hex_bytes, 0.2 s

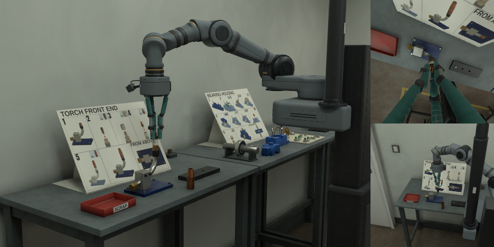R -101 273 1550, 1 100 0, -41 0 91, 13. Base. Camera 1306, 0 15 99, 100 0 0

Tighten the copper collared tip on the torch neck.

800800800801801808C79800800800
